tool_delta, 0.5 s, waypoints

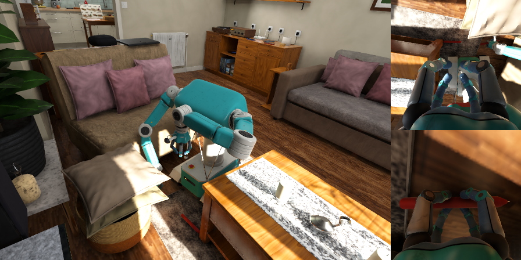R -226 1248 1136, -4 100 3, -24 -4 97, 27, tips 0 -20 122, 20 0 122, 0 20 122, -20 0 122. L -32 641 828, -1 100 0, -100 -1 0, 27, tips 0 20 123, 19 0 123, 0 -20 123, -20 0 123. Base. Camera 1271, 3 52 85, 100 -6 0

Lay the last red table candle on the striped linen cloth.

R469485453500500500485t500511495i483500491m500483492r516500492 L500500500500500500501t500500500m500500500 B500500500
